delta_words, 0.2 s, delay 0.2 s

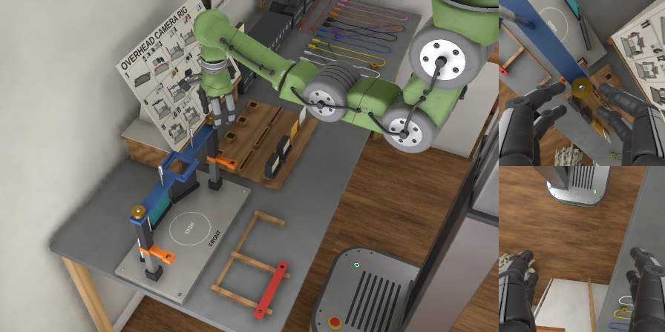R 566 942 1193, 0 100 0, -96 0 26, 126, tips 18 -74 147, 18 74 147, -18 74 147, -18 -74 147. L -78 851 965, 0 100 0, -43 0 90, 44, tips 19 30 147, 18 -30 146, -18 -29 147, -18 29 146. Base. Camera 1133, 0 73 68, 100 0 0

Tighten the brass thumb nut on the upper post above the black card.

R right 0 tipaway 0m500500500r500500500 L left 15 up 1 away 10 ccw 56 close 1t500501499i500500500m500500500r500500500 B500500500
